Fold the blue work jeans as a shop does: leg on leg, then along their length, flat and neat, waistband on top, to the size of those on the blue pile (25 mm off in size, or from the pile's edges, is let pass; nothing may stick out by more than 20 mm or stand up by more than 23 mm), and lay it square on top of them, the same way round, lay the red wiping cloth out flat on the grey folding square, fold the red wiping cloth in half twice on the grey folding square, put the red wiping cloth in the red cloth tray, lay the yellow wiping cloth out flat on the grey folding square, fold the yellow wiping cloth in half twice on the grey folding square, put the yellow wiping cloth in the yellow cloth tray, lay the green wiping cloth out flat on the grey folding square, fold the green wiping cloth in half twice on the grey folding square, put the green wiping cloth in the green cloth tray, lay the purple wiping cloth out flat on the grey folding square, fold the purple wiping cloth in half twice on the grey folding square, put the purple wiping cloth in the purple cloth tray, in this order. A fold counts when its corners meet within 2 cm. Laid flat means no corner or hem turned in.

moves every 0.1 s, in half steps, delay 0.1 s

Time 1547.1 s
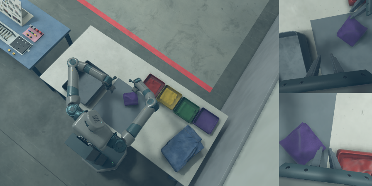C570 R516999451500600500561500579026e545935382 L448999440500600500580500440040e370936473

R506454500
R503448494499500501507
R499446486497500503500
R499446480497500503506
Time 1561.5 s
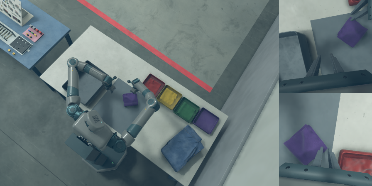C570 R513999448500600500560500580021e547931381 L448999441500600500580500440040e370935473

R499468486
R501478490
R500488494501500499500 L500498497
R501494496
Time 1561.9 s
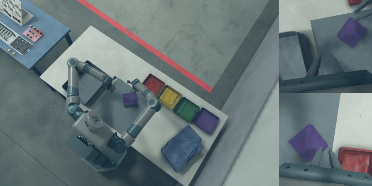C570 R513999446502600503560497580028e548925379 L448999440500600500580500440040e370936473

hold
hold
hold
R499502499499500501506
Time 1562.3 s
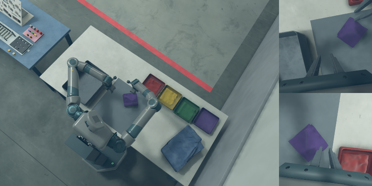C570 R513999446502600503560496580028e548925378 L448999440500600500580500440040e370936473

R499506499497500503513
R497514500496500504500
R499520499493500505507
R499526499492500506500
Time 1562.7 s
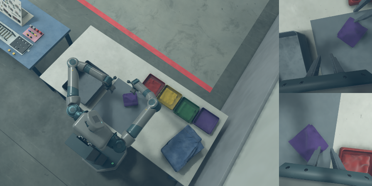C570 R513999446501600501560498580048e548926379 L448999440500600500580500440040e370936473

R499530499492498506504
R499530499
R499528499496498504500
R500528497
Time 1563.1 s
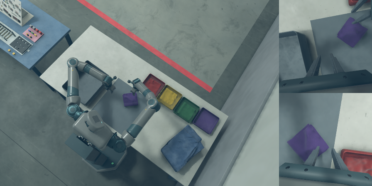C570 R513999446498600497560503580052e547931380 L448999440500600500580500440040e370936473

R501526499
R501524499
R501520499
R501516499
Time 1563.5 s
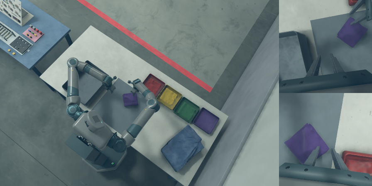C570 R513999446497600496560505580052e547936381 L448999440500600500580500440040e370936473

R501514499
R500512497
R498508496501500499497e492506506
R498506496 Le503500500
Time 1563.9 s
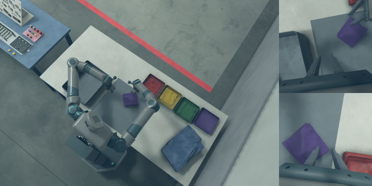C570 R513999447497600496560505580052e547937381 L448999440500600500580500440040e370936473

R497506494500500500496
R498506493
R498506493500500500497
R497506492500500500500
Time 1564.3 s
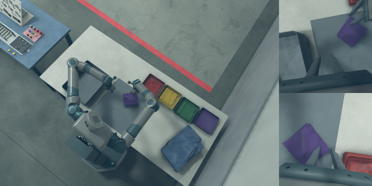C570 R512999446497600496560505580043e546936381 L448999440500600500580500440040e370935473

R498506490500500500497
R497506489
R498506490500500500497
R498506490
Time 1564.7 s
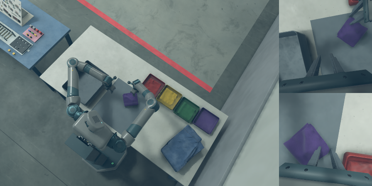C570 R512999446497600496560505580036e546936381 L448999440500600500580500440040e370935473

R498506490499500501497
hold
R497506492499500501497
R497506492
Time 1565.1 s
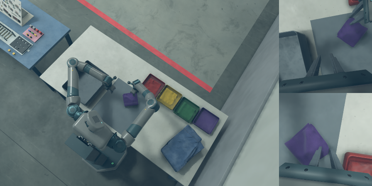C570 R511999445496600495560506580030e546936381 L448999440500600500580500440040e370935473

R497506492500500500497
hold
R498506493
R498506493
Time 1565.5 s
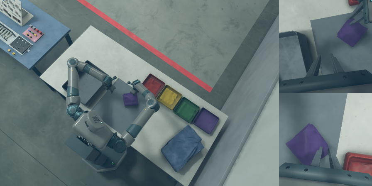C570 R511999445496600495560506580027e546936381 L448999440500600500580500440040e370935473

hold
hold
R500506494500500500504
hold
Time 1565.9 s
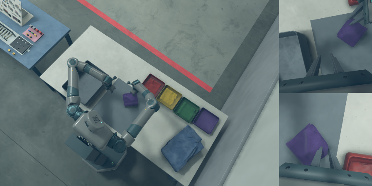C570 R511999444496600495560506580029e546936381 L448999440500600500580500440040e370935473

R500506494500500500497
hold
hold
R503504497503500497503
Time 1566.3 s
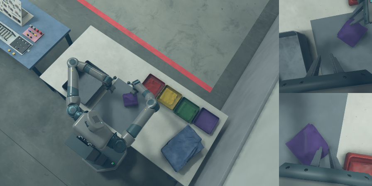C570 R511999444496600495559506580028e546936381 L448999440500600500580500440040e370935473

R503504497505500494506
R504502498510500492500
R504498501511500491500
R504498501512500492500
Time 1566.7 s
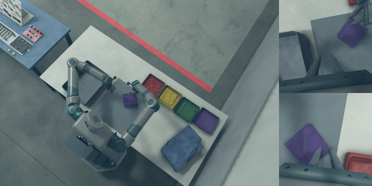C570 R511999444498600498560503580034e546935381 L448999440500600500580500440040e370935473

R504498501510500492504
R503498497508500494500
R498498493
R497498489
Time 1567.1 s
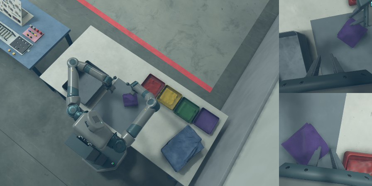C570 R511999445502600503560497580038e546933381 L448999440500600500580500440040e370935473

R494500486503500500503
R491500483
R489500482501500499500
R489502482501500499500
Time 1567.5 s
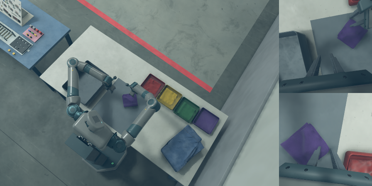C570 R510999443503600504560495580041e547932380 L448999440500600500580500440040e370935473

R491502483501500499503
R492502485
R495502487
hold
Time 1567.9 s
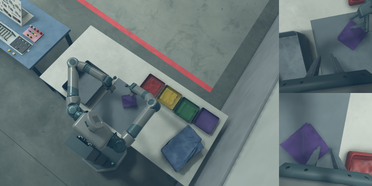C570 R509999441503600504560495580044e547931380 L448999440500600500580500440040e370935473

hold
hold
hold
R500500497500500500508
R501500499500500500516
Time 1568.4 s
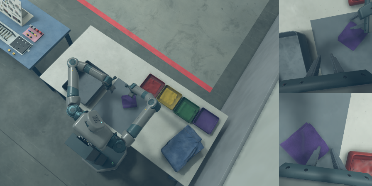C570 R509999441503600504560495580044e547930380 L448999440500600500580500440040e370935473

R503500503
R507502507500500500508e495506506
R509500511
R510500512500500500508
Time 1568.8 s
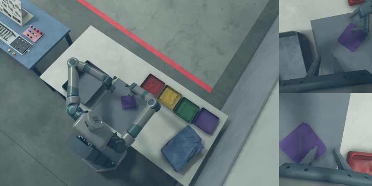C570 R509999441503600504560495580068e547931380 L448999440500600500580500440040e370935473

R510500512
R512500511500500500508
R509500508
R507500507
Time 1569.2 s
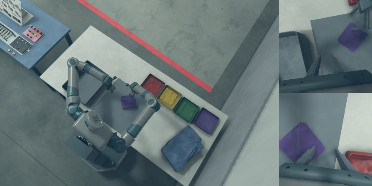C570 R511999443503600503560496580084e547931380 L448999440500600500580500440040e370935473

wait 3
R500500500
hold
hold
R500496500
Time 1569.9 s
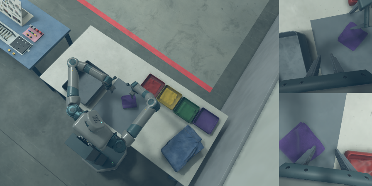C570 R511999444502600503560496580084e547932380 L448999440500600500580500440040e370935473

R501492499
R501486499
R500480497500500500488
R497476494499500501500
R494476489499500501476
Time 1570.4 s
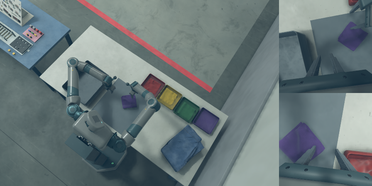C570 R512999444503600503560496580084e547931380 L448999440500600500580500440040e370935473

R489474482497500503500
R485472475497500503463
R480472471497500503500e503480494
R479474470497500503488
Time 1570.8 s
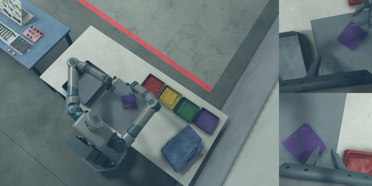C570 R510999443502600502560497580047e548928379 L448999440500600500580500440040e370935473

R482480473
R486484479
R494490486
R497496492499500501500
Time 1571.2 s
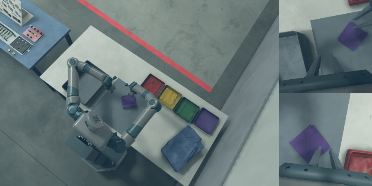C570 R507999439500600501560499580035e548925378 L448999440500600500580500440040e370935473

hold
hold
hold
R497502494
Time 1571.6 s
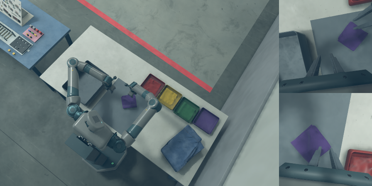C570 R507999438500600500560500580035e549925378 L448999440500600500580500440040e370935473

R495508493
R492516488
R492522485
R492526485
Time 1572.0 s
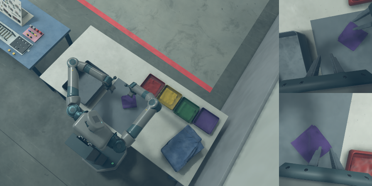C570 R506999437500600500560500580035e549925378 L448999440500600500580500440040e370935473

R494526486
R497524489
R500520492
R500518494e493512507
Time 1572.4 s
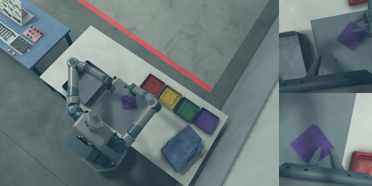C570 R505999436500600500560500580035e549928378 L448999440500600500580500440040e370935473

R500514497
R500512497
R500508497
R500508494
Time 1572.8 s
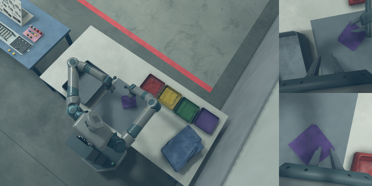C570 R505999435500600500560500580035e548929379 L448999440500600500580500440040e370935473

R501506496
R500504497
R500502497500500500497
hold
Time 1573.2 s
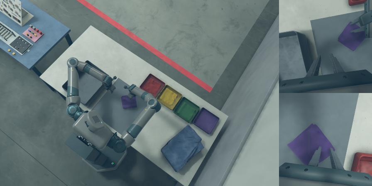C570 R505999435500600501560500580034e548930379 L448999440500600500580500440040e370935473

hold
R501502496500500500497
R500502494
R498502493500500500497
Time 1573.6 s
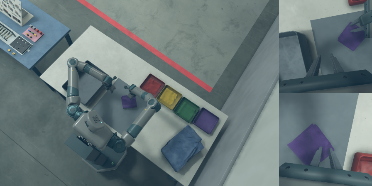C570 R505999435500600501560499580030e548930379 L448999440500600500580500440040e370935473

hold
R498502493500500500497
R498502493
R498502493497500500497
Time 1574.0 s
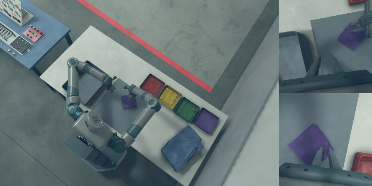C570 R505999435500600501560499580024e548929379 L448999440500600500580500440040e370935473

R497502492
hold
R497502492500500500500
R497502492500500500497
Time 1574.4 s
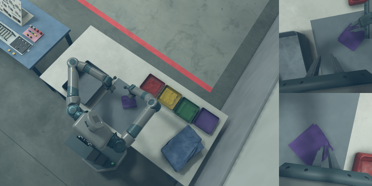C570 R504999435500600500560500580021e548929379 L448999440500600500580500440040e370935473

R497502492
R495502493
hold
R497502494
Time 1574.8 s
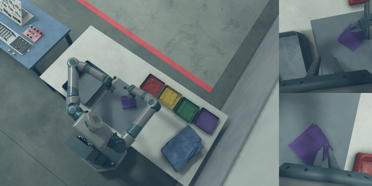C570 R504999434500600500560500580018e548929379 L448999440500600500580500440040e370935473

hold
R500502494500500500497
hold
hold
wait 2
